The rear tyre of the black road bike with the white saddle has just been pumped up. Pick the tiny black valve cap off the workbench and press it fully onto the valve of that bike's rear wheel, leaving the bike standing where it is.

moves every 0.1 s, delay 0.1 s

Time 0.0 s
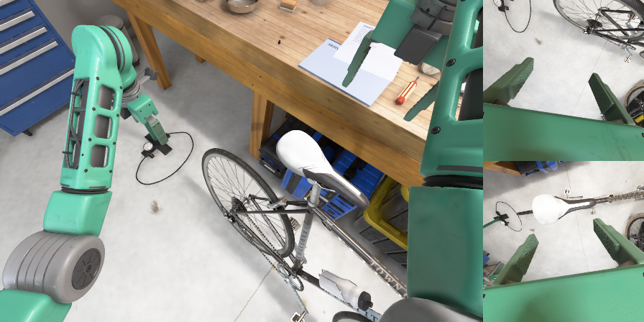C563 R556573317500600500574500432104e529538231 L433631343500600500574500432104e421600255

hold
B500502499
B499508495
B498516490
B498525485
B497533480
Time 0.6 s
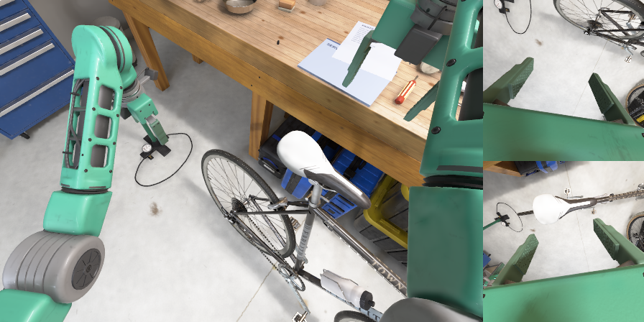C563 R556573317500600500574500432104e529538231 L433631343500600500574500432104e421600255

B497540475
B496547471
B496553468
B496559464
B496563461
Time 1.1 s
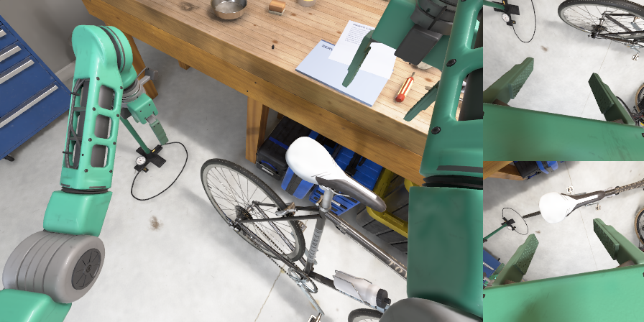C563 R556573317500600500574500432104e531538230 L433631343500600500574500432104e423600253

B495568458
B495571457
B495572456
B495573455
B495574454
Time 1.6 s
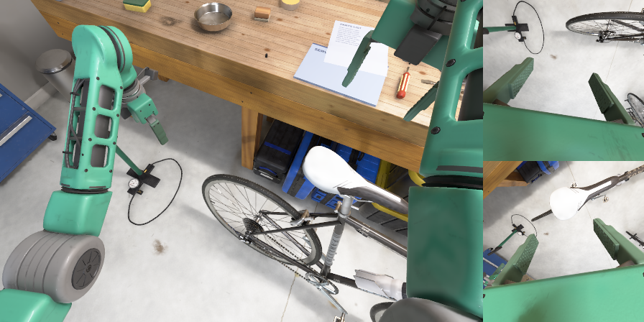C563 R556573317500600500574500432104e531538230 L433631343500600500574500432104e423600252

B496573455
B496571457
B496567459
B495564460
B495559464
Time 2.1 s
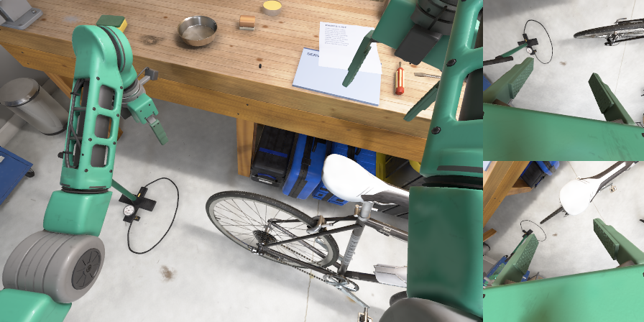C563 R556573317500600500574500432104e531538230 L433631343500600500574500432104e423600253

B496554467
B497548471
B497541474
B497533479
B497526484
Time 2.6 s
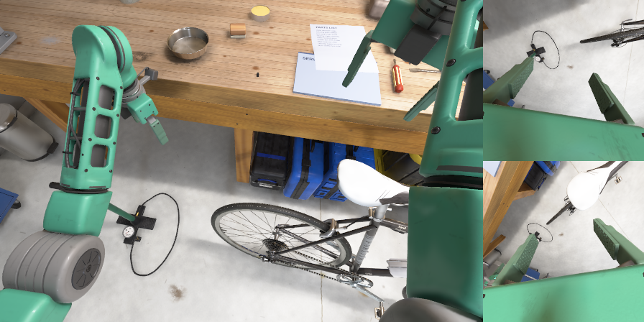C563 R556573317500600500574500432104e529538231 L433631343500600500574500432104e421600255

B498518489
B499510494
hold
hold
hold
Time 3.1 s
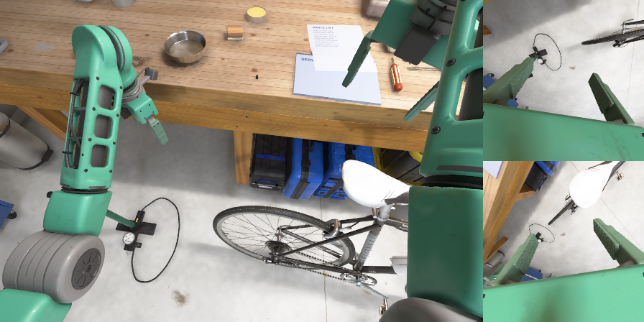C563 R556573317500600500574500432104e529538231 L433631343500600500574500432104e421600255

hold
hold
L508497508503499498460
L517494518505498496460
L528490529509497494460
L533488536511496492500
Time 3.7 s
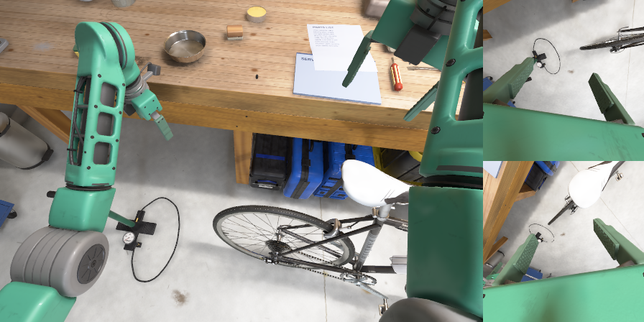C563 R556573317500600500574500432104e529538231 L437630348503600504575500434103e422602257

L538486540513496491460
L540485543513496490460
L542485544514495490460e510506521
L542485544514495490460
L542485544514495490460
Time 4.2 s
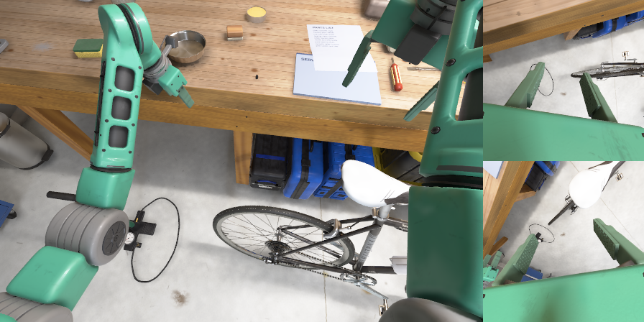C563 R556573317500600500574500432104e529538231 L457623367517595525580502440060e426607269

L542486545514496490500
L542489545513496491500
L542494544512497492500
L541499543510497493500
L540503542508497494500
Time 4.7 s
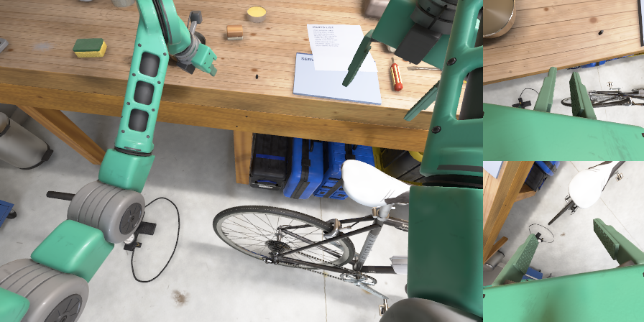C563 R556573317500600500574500432104e529538231 L477618389528585545584501445025e432607279

L539506540506498495500
L536507538506498496500
L531507532505499497500
L524506526504499498500
L516504518503499498500
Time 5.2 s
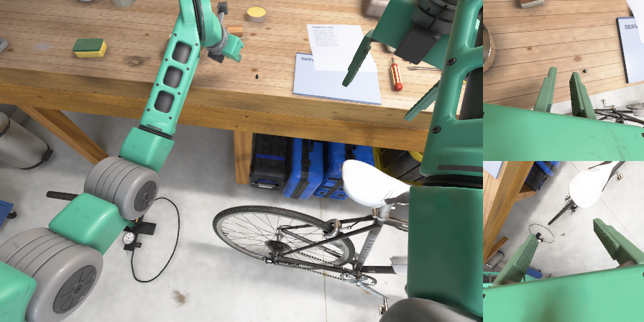C563 R556573317500600500574500432104e529538231 L495620406532578553585500448025e440601289

L511503512
L506502506
L503501503501500500500
hold
hold
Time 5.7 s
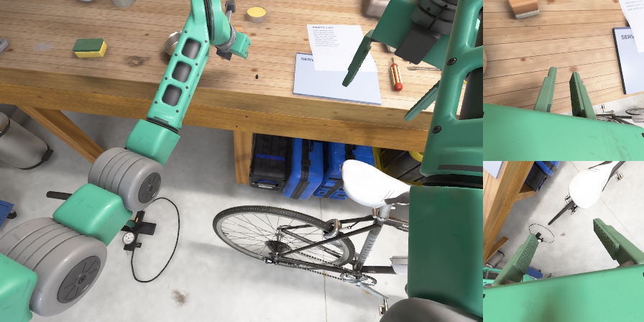C563 R556573317500600500574500432104e529538231 L499621411533577555586500449025e442598292

hold
hold
L505505497
L511511493
L519518488
L523521485
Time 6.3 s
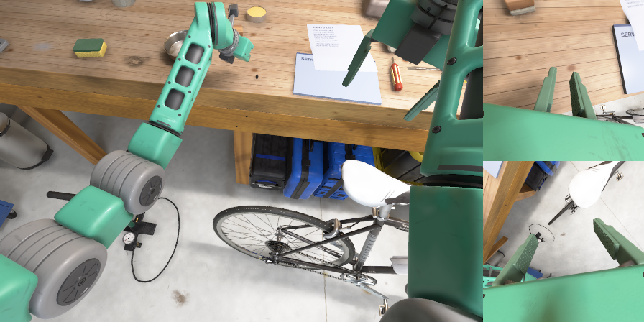C563 R556573317500600500574500432104e529538231 L503625408533577555586500449025e444600290

L521521486
L518517489
L512511493
L508507495
L504504497
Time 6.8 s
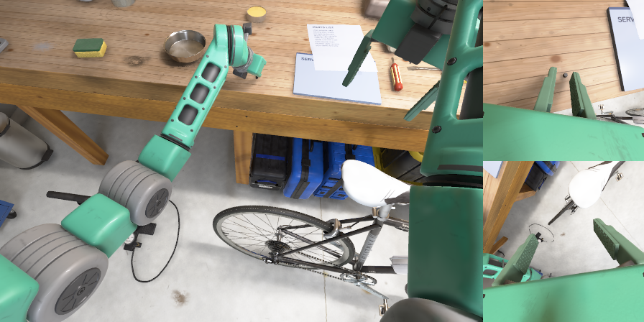C563 R556573317500600500574500432104e529538231 L511632403533577555586500449025e446603287

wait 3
L500500500
hold
hold
L502504502
L503508504
L505511506
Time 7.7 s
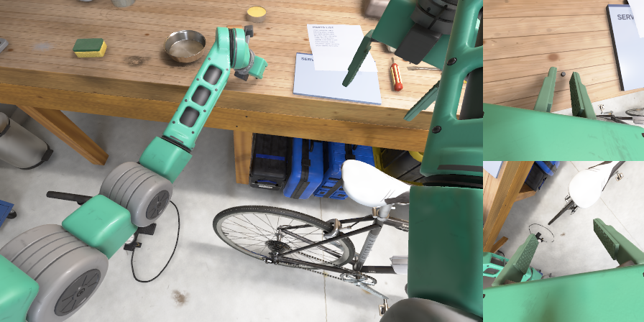C563 R556573317500600500574500432104e529538231 L512633403533577555586500449025e446603287

L504511506
L503509505
L502506503
L502504502
L501502501
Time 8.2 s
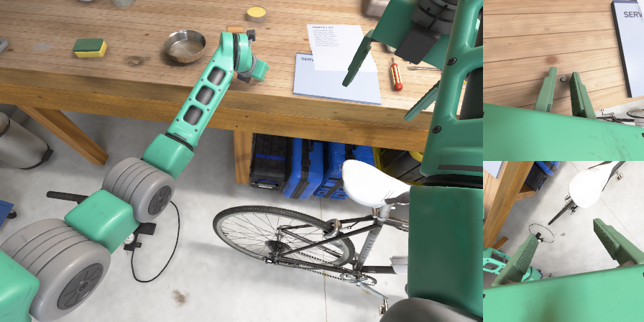C563 R556573317500600500574500432104e529538231 L513638406533577555586500449025e447602289

hold
hold
L500500500
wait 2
L500500500500500499475
hold
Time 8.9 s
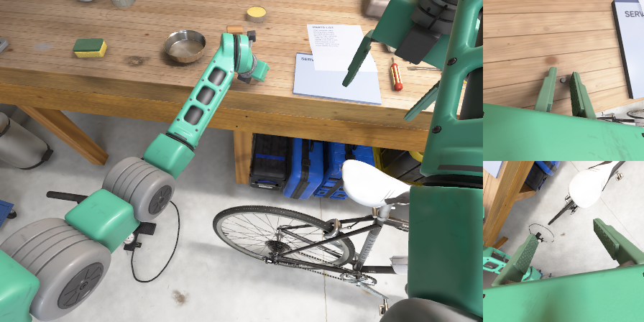C563 R556573317500600500574500432104e529538231 L514638406533577555586500449025e447602289

hold
L500500500
hold
hold
hold
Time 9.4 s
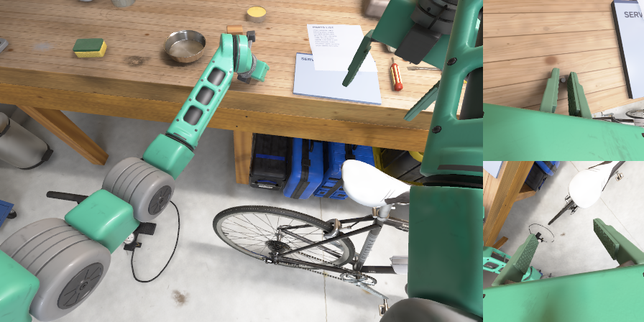C563 R556573317500600500574500432104e529538231 L514639406534576555586499449012e447602289

hold
hold
hold
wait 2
R498502499500496500460 L499490497
R496504498499492499460e497507499 L496481493500500501500
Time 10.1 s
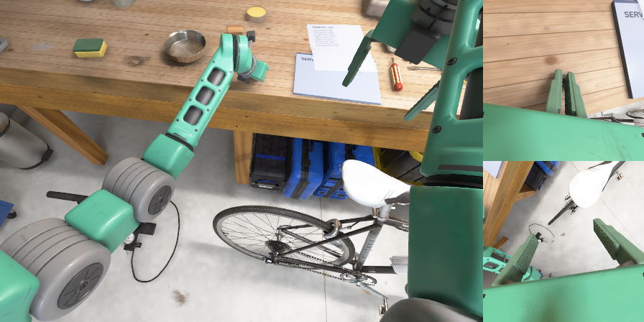C563 R556573317500600500574500432104e529538231 L514639406533576555586499449008e447602289

R493507497499487499460e495511499 L493476482e499501497
R491508496499484498500e494510499 L490481470500500503500
R490509495499482498500e493512497 L489488458501501504500e495512484
R489510495498481498460e492513498 L488495451501501505500
R489509496498480498467e492514498 L487498450502501505500e492513477
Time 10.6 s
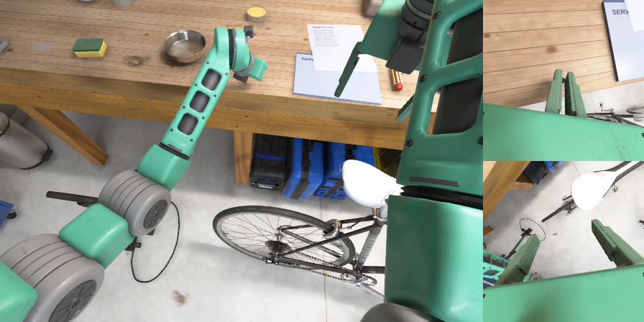C563 R552576316502600499587497450093e526542230 L510629395531577555586503448008e444606281

R489510496498480498500e492515497 L486503448502501506500e485522459
R489510495499480498500 L486506449503501508500e485519459
R489510495499480498500 L486512449503501510500e485519459
R489510495498480498500e492512495 L488517452503501512500e491509477
R490509496498480498500 L488523455504501514500
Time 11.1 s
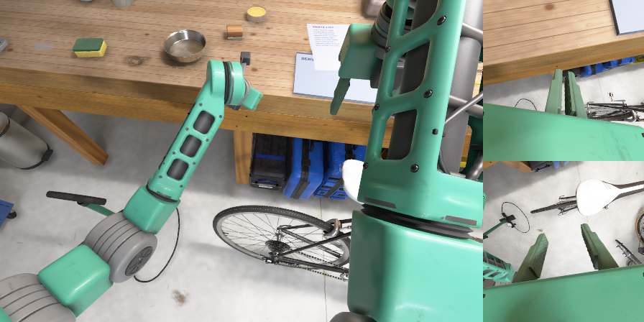C563 R547581314506600498598493482060e522549229 L503631371523578558584515447008e437616262

R490509496498480498500 L488527457505502515500
R489510496499480498500 L488531457505502516500
R489510496499480498500e492514495 L489530459505502516500e490505482
R490509497499480498500e493514495 L489530459505502517500e481507474
R489510496498480498500 L489529459505502516500
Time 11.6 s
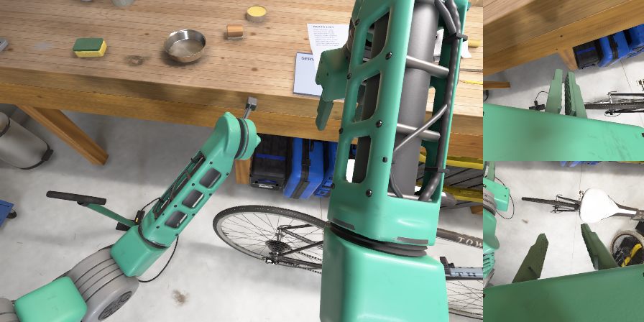C563 R541585312511599498597490520060e518556225 L497644347503576565574542447008e426622244

R488510496498480498500 L488530459505502516500
R489510496498480498500 L489529460505501516500
R490509496498480498500e493514494 L489530459505502516500e489501491
R489510496498480499500e496509497 L489529459505502516500e483502490
R489510496499481499500e493513493 L489529459504502516500e489500495
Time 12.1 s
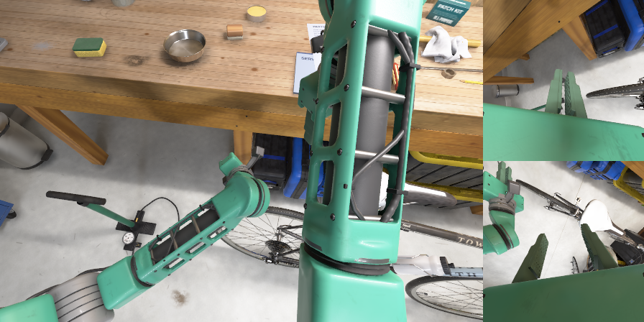C563 R536590310515599499584488553060e514561222 L491659327485568572558565450008e417624236

R489509496499481498500 L489530461504502516500e488502496
R489510496499480498500 L490531462504502515500
R488509497498480498500 L490534464504502514500
R489509497498480498500 L491536467504501513500
R489509497499480498500 L491539470504501512500
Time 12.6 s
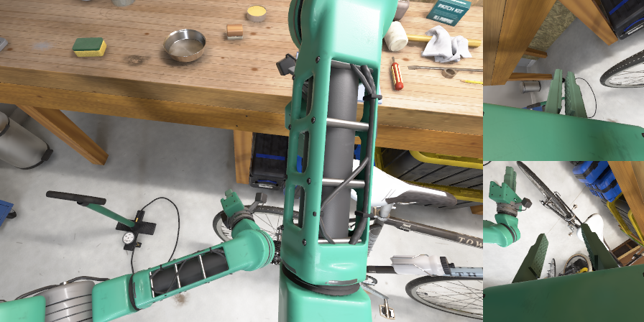C563 R531594308517599502564487576060e511565219 L486672310473558577539580454008e413625235

R489510497499480498500 L491541473503501512500
R489510496499481498500 L492540475503501510500
R490509497498483498500 L493538479502501509500
R492507497499486499500 L494532482502501507500
R493505498499488499500 L495526486501501506500
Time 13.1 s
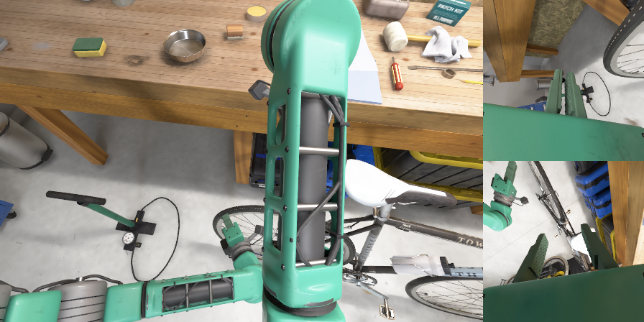C563 R525599307519598506536488593060e508570215 L481691297464547581523588459008e416628236

R495504499499491500500 L497519489501501505500
R496503499499494500500 L498514492
R498502500500496500500 L499508495500500502500
L499505497
hold
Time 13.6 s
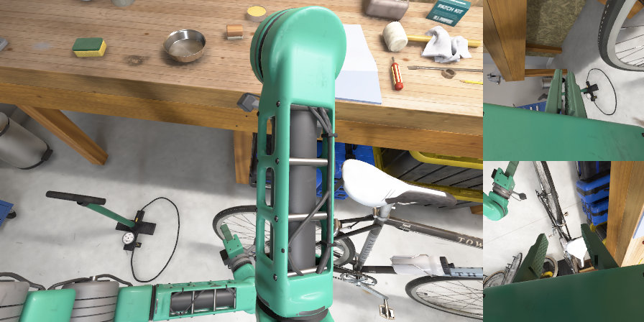C563 R523601306519598507522489597060e507572213 L480700292462542582515591461008e420629237

L500501500
hold
hold
R500501500 L500501500
R500503500 L500503500
R500507500e500505499 L500506500e501505500
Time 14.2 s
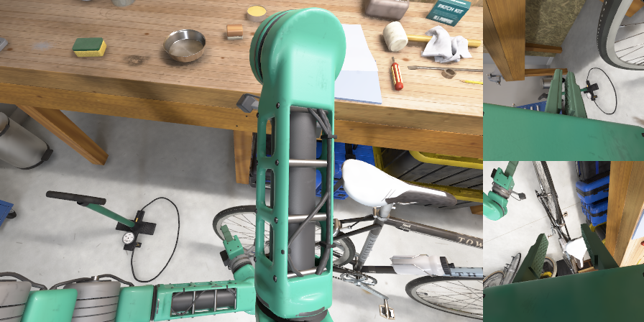C563 R523601306519598508521488597060e507572213 L480701292462542582515591460008e421629237

R500511499e500509499 L500510500e500509500
R500514499e500513500 L500514500e500514500
R500517500e500517500 L500517500e500518500
R500520500e500521501 L500520500e500521500
R500523500e500523500 L500523500e500523500
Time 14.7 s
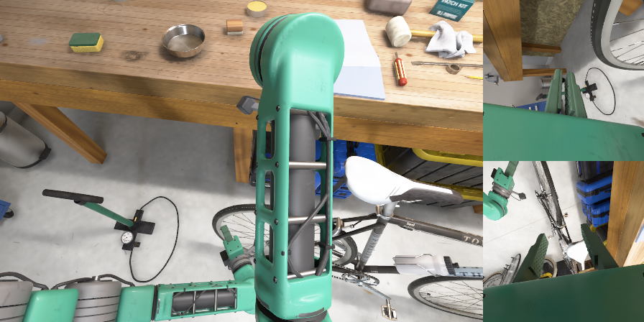C563 R523602306519598507521488597060e507572213 L480702292462542582515591460008e421629237

R500526500e500525500 L500526500e501524500
R500530500e500528500 L500530500e502526500
R500530500e500528500 L500529500e502526500
R500527500e500526500 L500527500e501526500
R500525500e500525500 L500526500e500525500
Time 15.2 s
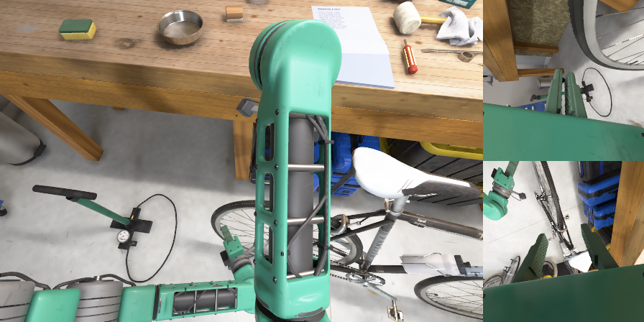C563 R523604306519598507521489597060e507572212 L480704292462542582515591460008e422628237

R500524500e500525500 L500524500e500525500
R500524500e500525501 L500524500e500525500
R500523500e500524501 L500523500e499524500
R500523500e500523500 L500524500e500524500
R500524500e500524500 L500524500e500524500
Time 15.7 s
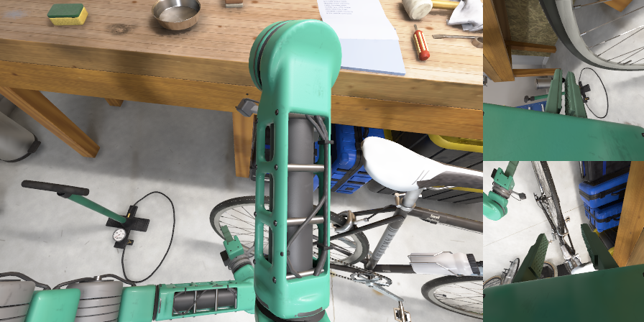C563 R523603306519598508521488597060e507573212 L480704292462542582515591460008e422630237

R500523500e500523500 L500523500e500524500
R500524500e500524500 L500524500e500524500
R500523500e500523500 L500523500e500524500
R500525500e500524500 L500525500e500524500
R500523500e500523501 L500523500e500524500
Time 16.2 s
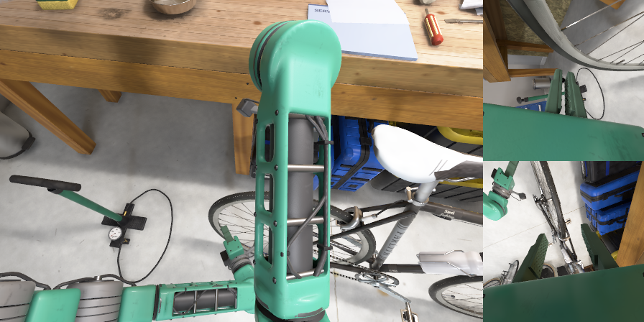C563 R523603306519598507521488597060e507572212 L480704292462542582515591460008e422628237

R500524500e500524501 L500524500e500524500
R500523500e500524501 L500523500e499524500
R500524500e500524500 L500524500e500524500
R500523500e500523500 L500523500e500524500
R500524500e500524500 L500524500e500524500
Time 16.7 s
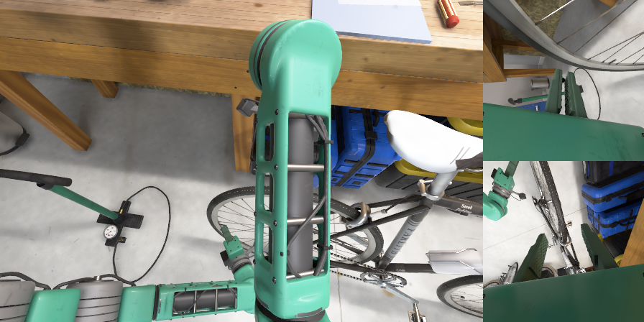C563 R523603306519598508521488597060e507572212 L480704292462542582515591460008e422628237

R501525500e500525500 L500525500e500525500
R500525500e500525500 L500525500e500525500
R500525500e500524500 L500525500e500524500
R500523500e500523500 L500523500e500524500
R500523500e500523500 L500523500e500524500
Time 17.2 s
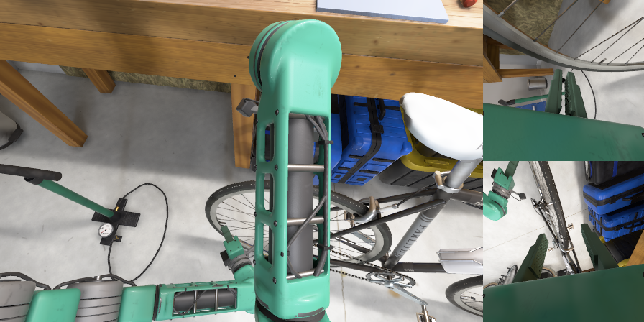C563 R523604306519598508521488597060e507572212 L480704292462542582515591460008e422628237

R500524500e500524500 L500524500e500524500
R500524500e500524501 L500524500e500524500
R500524500e500524500 L500524500e500524500
R500524500e500524500 L500524500e500524500
R500524500e500524500 L500524500e500524500
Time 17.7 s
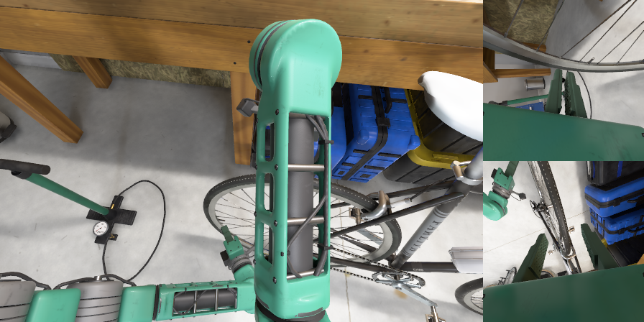C563 R523603306519598508521488597060e507572212 L480704292462542582515591460008e422628237

R500524500e500524500 L500524500e500524500
R500523500e500523501 L500523500e500524500
R500523500e500523500 L500523500e500523500
R500522500e500523500 L500523500e500523500
R500522500e500522501 L500522500e499523500
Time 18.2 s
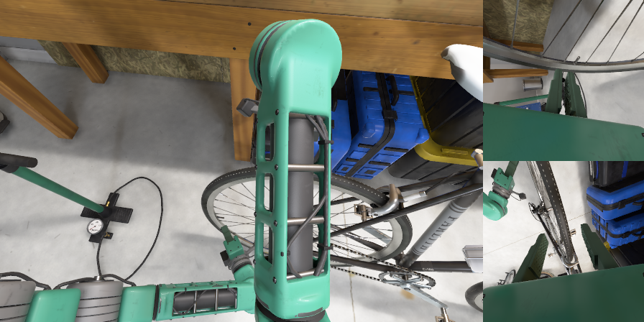C563 R523603306519598508521488597060e507572212 L480704292462542582515591460008e422629237

R500519500e500520501 L500519500e498523500
R500515500e500517501 L500515500e497520500
R500511500e500513501 L499511500e498514500
R500508500e500508500 L500507500e500508500
L500504500e500505500
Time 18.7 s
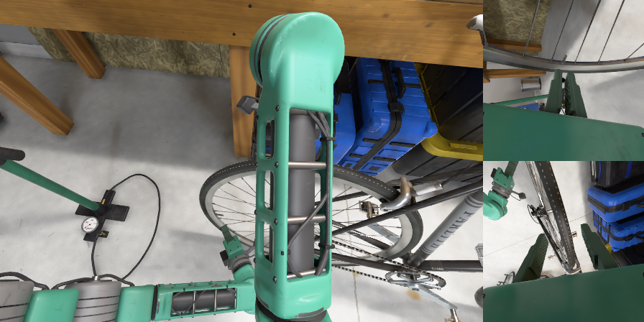C563 R523602306519598508521488597060e507572213 L479702292462542582515591460008e421630237

Le501503500
R500501500
hold
hold
R501506500 L502502504
R503512500 L503504509
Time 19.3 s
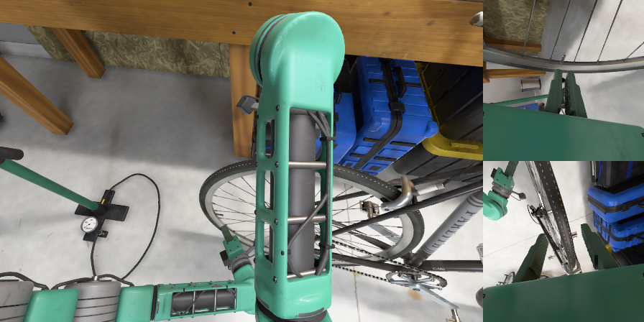C563 R523602306519598508521488597060e507572213 L479702292462542582515591460008e421630237

R505519501 L505506515501500500500
R506521502 L506507517
R506523501500500499500 L507506518501500499500
R506522501 L506506517
R504518500 L503505515
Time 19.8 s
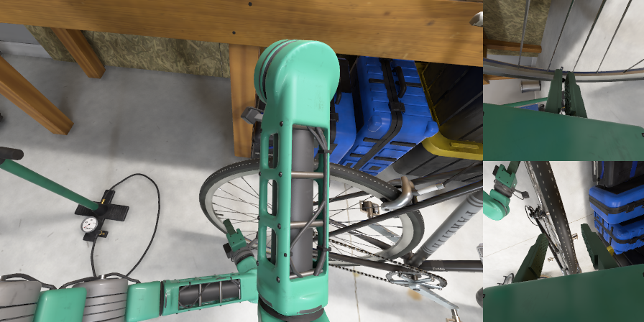C563 R525611306520598507521488597060e508579212 L482705299462541583515591462008e426630237

R503515501501500500500 L501504512
R503510501 L500503509
R502508500 L500502506
R501504500 L500501504
hold
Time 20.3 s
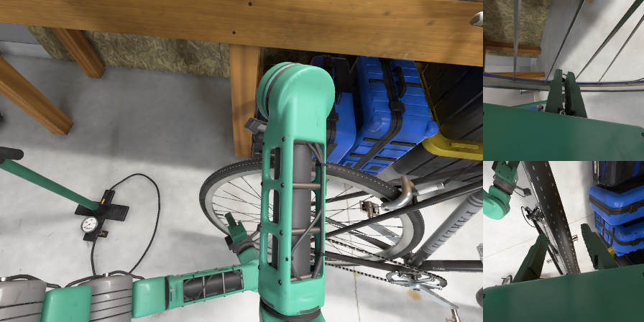C563 R527617307520598508521487597060e509582211 L483706304462542583516591461008e427630238

hold
R500501500
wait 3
R500500500500500500460
R500500500500500500460
R500500500500500500460
hold
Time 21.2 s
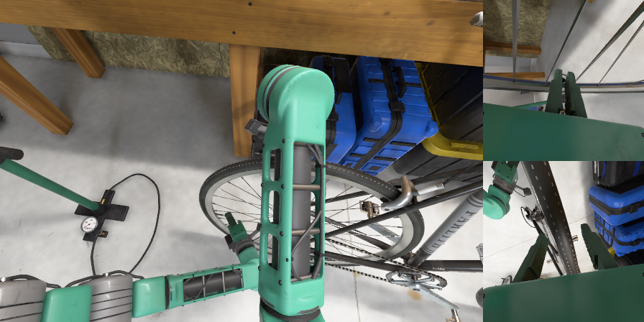C563 R527618307520598508521487597060e509583211 L483706304462542583516591461008e427631238

hold
R500500500500500500460
R500500500500500500467
hold
hold
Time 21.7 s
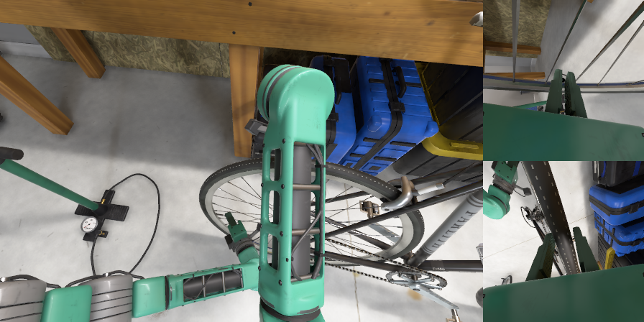C563 R527617307520598508521487597029e509583211 L483706304462542583516591461008e427631238

hold
hold
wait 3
L499501500
L498501501
L497501501
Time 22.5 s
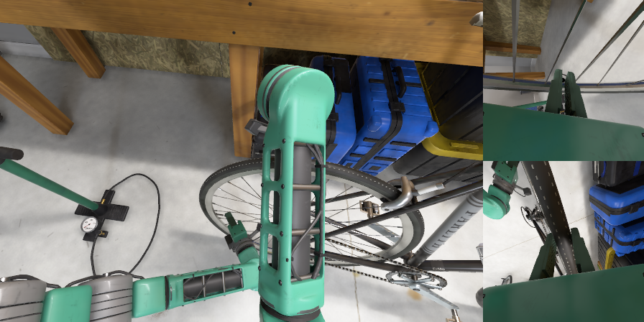C563 R527618307520598508521487597027e509583211 L483706304462542583516591461008e427631238

L497501501
L497501501
hold
L497502501
L496502501
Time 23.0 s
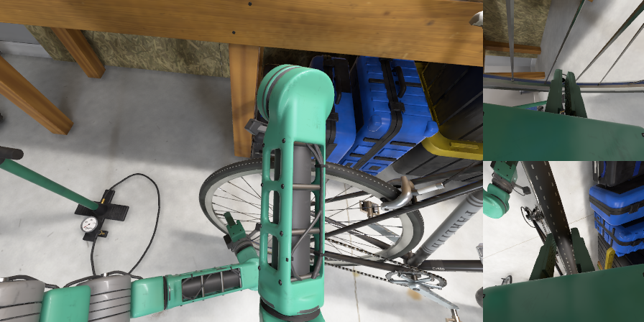C563 R527618307520598508521487597027e509583211 L482707305462542583516591461008e426631238

L495502501
L494503501
L493503501
L493504501
hold
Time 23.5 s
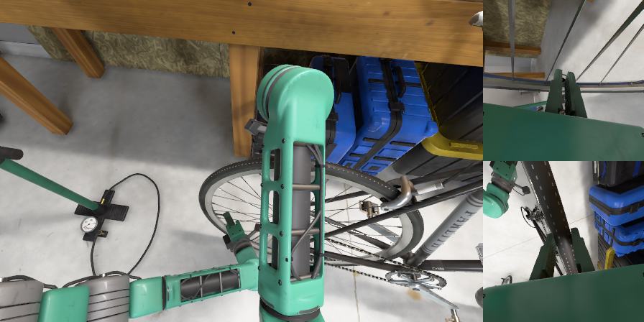C563 R526618307520598508521487597027e508583211 L481707304462541583516591462008e426631238

L493504501
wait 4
L494504501
hold
L495503501
L496503501
L497502501
L498502500500500500500
L499501500
hold
L500500500
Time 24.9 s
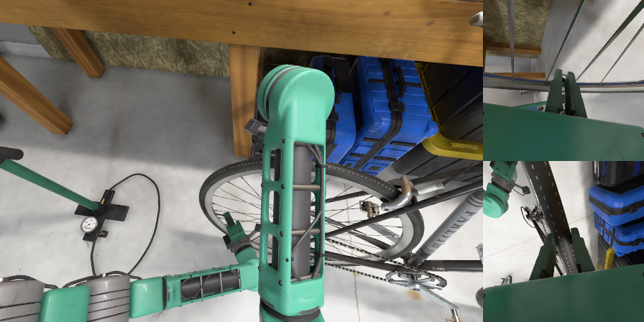C563 R527617307520598508521487597027e509583211 L482706304462541583516591462008e426631238

L501500500
hold
hold
hold
hold
R500500500500500500528 L501500500500500500510
L501500500500500500504
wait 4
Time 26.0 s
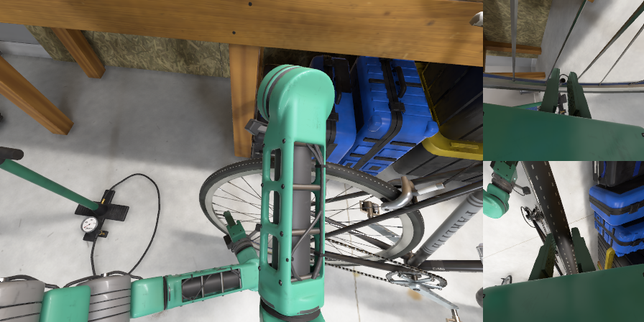C563 R527617307520598508521487597031e509583211 L482706304462541583516591462016e427631238

hold
hold
hold
L500500500
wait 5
L501499499
R500499500 L501499497
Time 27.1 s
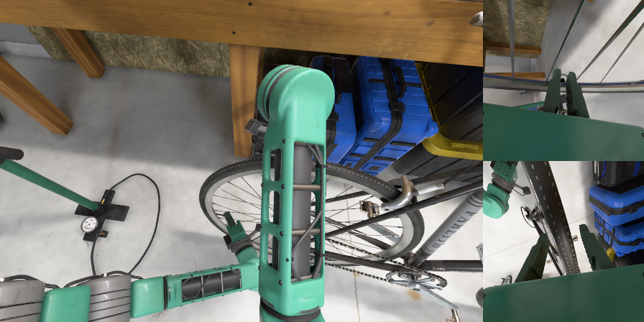C563 R527618307520598508521487597055e509583211 L482706304462541583516591462012e427631238

R499497500 L502497495
R499494499 L503497492
R498491499 L505495490
R498487499 L506494487
R496483499 L506493485
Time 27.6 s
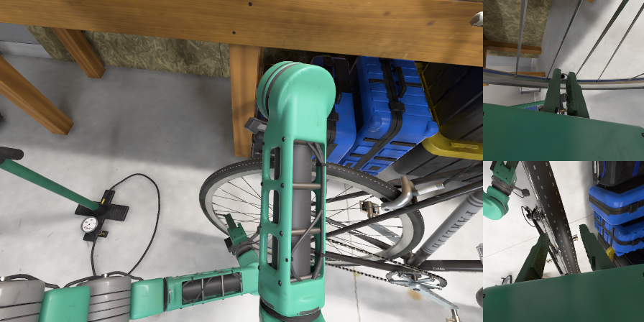C563 R526616306520598508521487597055e509582211 L483705301462541583515591462012e427630238

R496479498 L503493482
R495476498 L499494477
R494473498 L495494473
R494472497 L492494469
R494473497 L491494468
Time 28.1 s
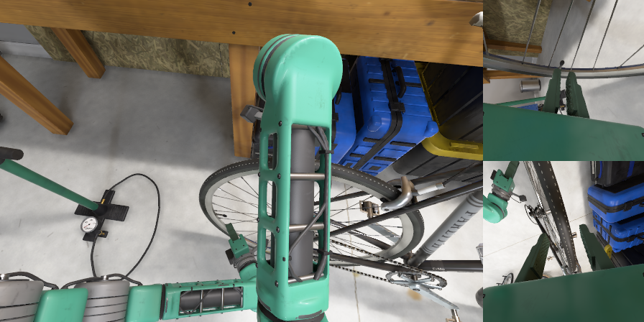C563 R524605306520598508521487597055e508576212 L484702291462541583516591462012e425630237

R495476498 L492495470
R496481498 L494495475
R498486499 L495496482
R498491499 L497498489
L498499495
